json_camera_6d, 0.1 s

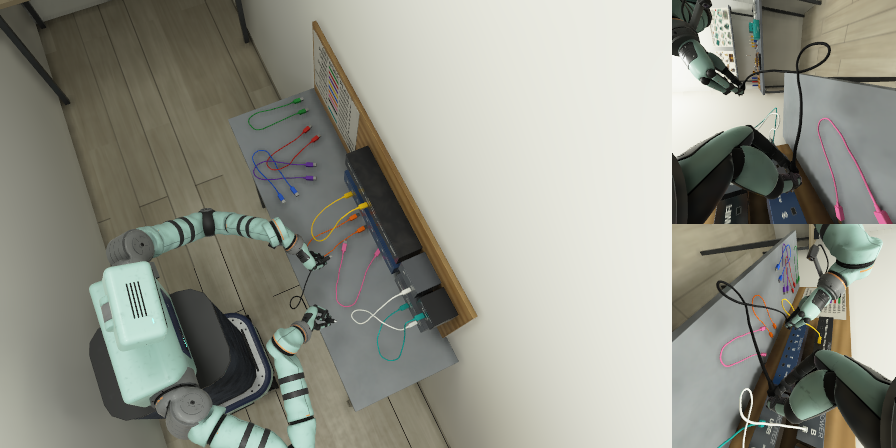R -23 287 1516, 69 29 66, 5 -94 35, 0, tips 15 30 104, 14 48 105, 6 38 52. L -42 117 1634, 62 2 78, -39 -86 33, 1, tips 14 -30 104, 13 -49 106, 6 -38 53. Base. Camera 2576, 2 -35 -94
{"right": {"position": [-0.023, 0.287, 1.516], "rotation": [-0.720, 0.209, 0.661, 0.050, -0.935, 0.350], "gripper": 0.000, "thumb": [0.015, 0.030, 0.104], "index": [0.014, 0.048, 0.105], "middle": [0.006, 0.038, 0.052]}, "left": {"position": [-0.042, 0.117, 1.634], "rotation": [-0.675, 0.517, 0.527, -0.394, -0.856, 0.335], "gripper": 0.001, "thumb": [0.014, -0.030, 0.104], "index": [0.013, -0.049, 0.106], "middle": [0.006, -0.038, 0.053]}, "base": [0.000, 0.000, 0.000]}

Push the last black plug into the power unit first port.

{"right": {"position": [-0.024, 0.285, 1.516], "rotation": [-0.720, 0.209, 0.661, 0.050, -0.935, 0.351], "gripper": 0.000, "thumb": [0.018, 0.055, 0.092], "index": [0.018, 0.023, 0.092], "middle": [0.006, 0.038, 0.052]}, "left": {"position": [-0.043, 0.115, 1.634], "rotation": [-0.675, 0.517, 0.527, -0.394, -0.856, 0.335], "gripper": 0.000, "thumb": [0.016, -0.043, 0.100], "index": [0.016, -0.034, 0.101], "middle": [0.006, -0.038, 0.053]}, "base": [0.000, 0.000, 0.000]}
